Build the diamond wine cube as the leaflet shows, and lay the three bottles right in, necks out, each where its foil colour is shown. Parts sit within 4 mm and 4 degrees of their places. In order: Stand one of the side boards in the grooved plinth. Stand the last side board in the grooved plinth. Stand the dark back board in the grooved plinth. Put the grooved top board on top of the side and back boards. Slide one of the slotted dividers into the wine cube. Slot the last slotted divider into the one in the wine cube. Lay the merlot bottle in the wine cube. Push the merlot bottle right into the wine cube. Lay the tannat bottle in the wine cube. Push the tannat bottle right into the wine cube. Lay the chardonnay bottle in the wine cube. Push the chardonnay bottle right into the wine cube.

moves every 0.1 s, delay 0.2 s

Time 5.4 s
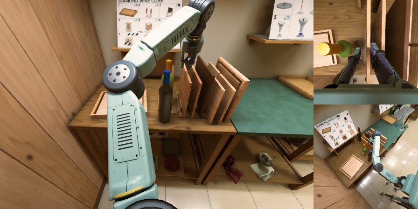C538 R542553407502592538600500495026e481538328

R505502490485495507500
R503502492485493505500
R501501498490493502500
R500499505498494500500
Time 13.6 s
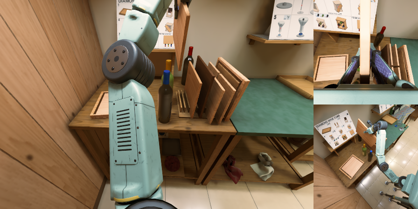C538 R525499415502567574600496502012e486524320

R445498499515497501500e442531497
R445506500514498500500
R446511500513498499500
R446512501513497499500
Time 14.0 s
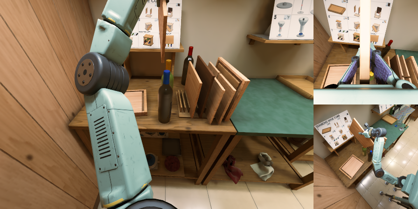C538 R505491413497549587600497505012e467532319

R446510501513497499500
R446508500513498499500
R446505498512498500500
R446504496513497501500
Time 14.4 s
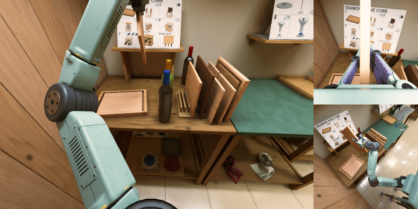C538 R481496414494530595600494508012e445548314

R445506494515496502500
R448512493516495503500
R453522491516495504500
R459531490516496504500
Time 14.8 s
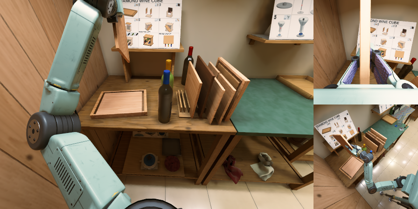C538 R457499412490510599599494511012e432564306

R465539490514497504500
R471544489512498505500
R476546490509498505500
R477547490508499505500
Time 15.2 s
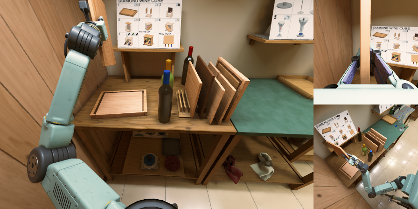C538 R439512408484486598599497516012e424590296

R477549491507501506500
R478547491505502506500
R478547491504502505500
R478547491504503505500e506529467
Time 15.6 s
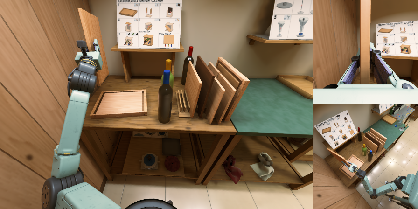C538 R429533404485472595599503517012e426615284

R478547493503505506500e498515463
R479544494502505505500e489499461
R485534495501502503500e491496471
R493525498
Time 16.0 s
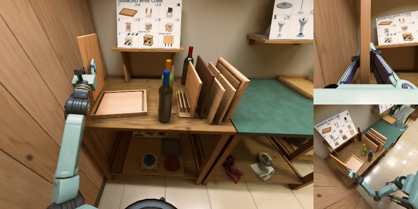C538 R419554400492465593599511512012e428627269

R500511500
hold
R500498500
hold
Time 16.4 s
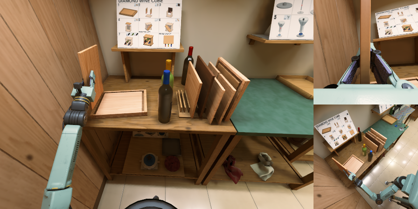C538 R415565399495465593599513510012e426627261

hold
hold
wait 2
R500509499501501501500
R500517498502502502500
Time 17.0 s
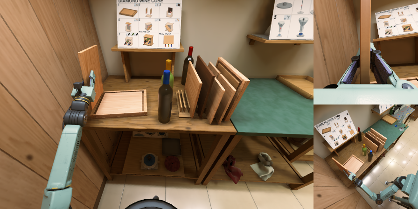C538 R415565399495465593599513510012e426627261

R499515499502501501500
R500507500
R503503501
R504502501
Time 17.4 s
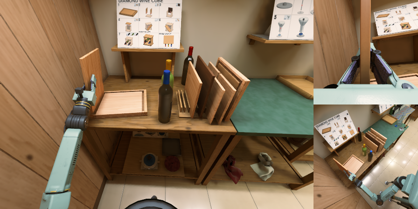C538 R415570398497463593599514509012e426627258

R505502502
R504501501
hold
R500498500500500498500
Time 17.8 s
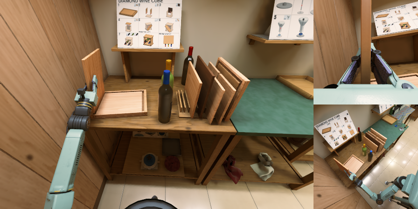C538 R417571399497462593598515509012e427629259

R495499500501500495500
R490501500501500493500
R487502504501501493500
R486502506501500493500
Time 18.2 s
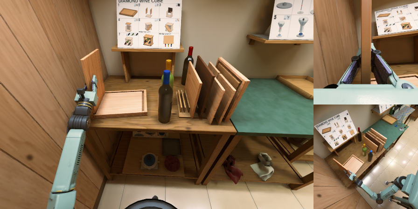C538 R416571399495463593599511510012e428630260

R490501502503500495500
R494503497505500497500
R497504496506499499500
R499504496506499500500
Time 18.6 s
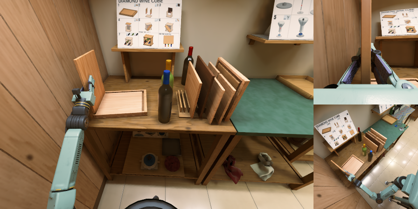C538 R411573400492463592600501509012e428630261

R500505496
R500506496503500501500
R501506497502500501500
R500505498
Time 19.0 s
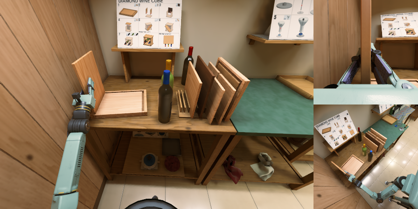C538 R410575398491458591600500510012e430633259

R500505499
R500503499
R500501500
hold
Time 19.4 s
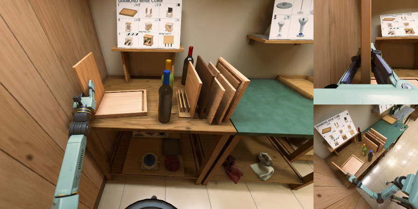C538 R411578397492457590600500509012e431634258

R500500500
hold
hold
R500501500500500500515
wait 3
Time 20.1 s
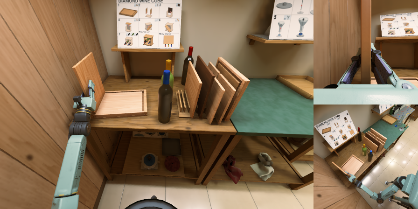C538 R411578397492457590600500509013e431634258

hold
hold
R501498493
R502495480
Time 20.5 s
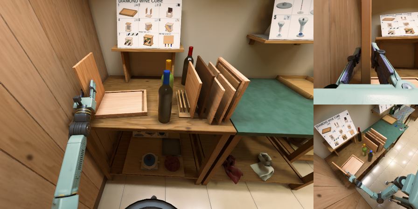C538 R411578397492457590600500509027e431634258

R503492465
R504490453
R505488448499500500500
R506487447498501500500
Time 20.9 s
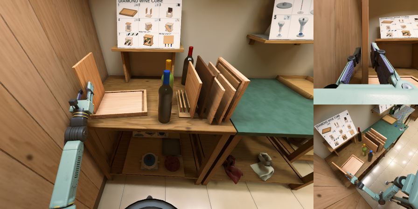C538 R412575386491457590600500510027e432636251

R512483459496503499500
R519479479491507497500e485472472
R528476494487510495500e475459484
R533474500485510495500e471451491
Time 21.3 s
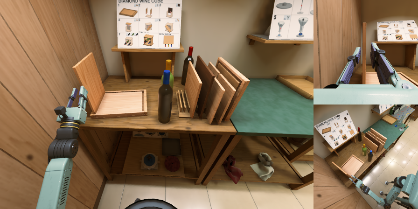C538 R416569367493461592600499507027e433635232

R537472502484509496500e471448499
R541472503483509498500e473445506
R545474504482508499500e475441511
R548476505482506499500e479438518
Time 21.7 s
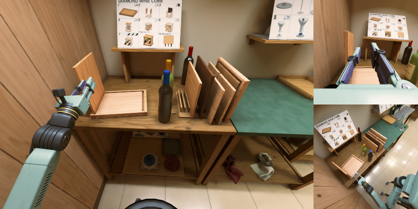C538 R430558367504484599600492494027e422616228

R551479507483504500500e483436523
R552482510483503501500e488433531
R553486512483502501500e493434535
R552489513483501501500e500435540
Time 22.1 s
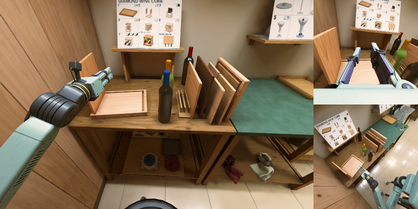C538 R451548370512510599599489489027e413590235

R554491515483500501500e507435545
R553492517483500500500e514437547
R551494519484500500500
R550495521484500499500
